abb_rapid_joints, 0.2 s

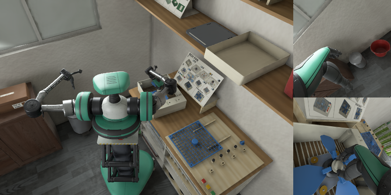R joints 84 39 -95 74 68 -109 152, 514 -320 884, 0 1 -100, -45 -89 -1, 30, tips 12 24 124, 24 68 125, 6 70 125, -9 40 58, -22 40 52. L joints 65 113 -49 136 77 -69 58, 365 405 1096, 0 0 -100, -91 -42 0, 96, tips 15 12 123, 21 -106 124, 4 -106 125, -13 -107 122, -28 -104 102. Torso joints 290. Base. Camera -842 -217 2271, 67 1 -74, 1 -100 -1
T_ROB_R: MoveAbsJ [83.5,39.3,-95.0,73.9,68.4,-108.7,151.6], vmax, fine, tool0;
T_ROB_R: g_MoveTo 30.3;
T_ROB_R: Set_thumb [11.7,23.7,124.1];
T_ROB_R: Set_index [23.6,68.0,124.9];
T_ROB_R: Set_middle [5.7,70.1,125.0];
T_ROB_R: Set_ring [-9.0,40.4,57.7];
T_ROB_R: Set_little [-21.8,40.2,52.1];
T_ROB_L: MoveAbsJ [64.8,113.4,-48.6,136.2,77.0,-69.3,57.6], vmax, fine, tool0;
T_ROB_L: g_MoveTo 96.0;
T_ROB_L: Set_thumb [15.1,12.0,123.1];
T_ROB_L: Set_index [21.1,-105.7,124.2];
T_ROB_L: Set_middle [4.0,-106.2,125.3];
T_ROB_L: Set_ring [-12.5,-106.9,121.5];
T_ROB_L: Set_little [-28.1,-104.4,102.2];
Set_torso [289.7];
Set_base [0.0,0.0,0.0];

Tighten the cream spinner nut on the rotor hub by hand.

T_ROB_R: MoveAbsJ [84.7,39.8,-96.4,75.1,68.7,-108.1,150.7], vmax, fine, tool0;
T_ROB_R: g_MoveTo 39.4;
T_ROB_R: Set_thumb [13.2,18.6,124.1];
T_ROB_R: Set_index [23.5,72.7,124.9];
T_ROB_R: Set_middle [5.6,74.1,125.0];
T_ROB_R: Set_ring [-9.5,40.4,59.7];
T_ROB_R: Set_little [-20.8,39.7,53.6];
T_ROB_L: MoveAbsJ [64.8,113.4,-48.7,136.2,76.9,-69.2,57.7], vmax, fine, tool0;
Set_base [0.1,0.0,0.0];
